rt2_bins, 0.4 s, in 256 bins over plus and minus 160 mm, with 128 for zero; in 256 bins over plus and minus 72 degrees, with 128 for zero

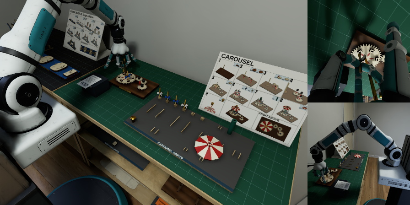R 649 176 91, -3 -5 -100, -45 -89 6, 3, tips 0 -8 132, 99 -32 140, 7 8 133, -6 7 133, -95 -31 143. Base. Camera -31 -570 644, 61 45 -65, 60 -80 1

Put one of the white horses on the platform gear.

0 128 126 128 128 128 128 255 128 128 128 128 128 128 128 128 128 128 128 128 128 128 128 128 128 128
